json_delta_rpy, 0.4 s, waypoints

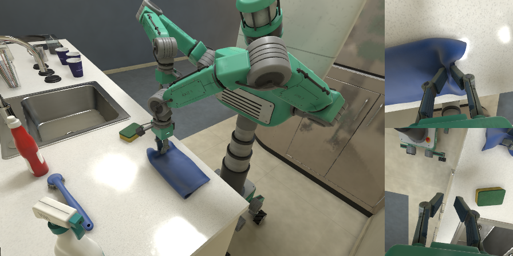R 332 -239 1057, 0 -1 -100, 100 -1 0, 24. L 464 -86 938, 0 -4 -100, -2 -100 4, 7. Base. Camera 794 414 1485, -56 -58 -59, -75 66 6

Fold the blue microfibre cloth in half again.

{"right": {"position": {"x": -0.9, "y": 1.4, "z": 0.6}, "rotation": {"roll": -0.1, "pitch": 0.0, "yaw": 0.0}}, "left": {"position": {"x": 1.8, "y": 56.9, "z": 56.6}, "rotation": {"roll": -13.2, "pitch": 0.2, "yaw": 0.0}, "grip": 0.05}, "base": {"forward": 0.1, "left": 0.2, "turn_left": 0.0}}
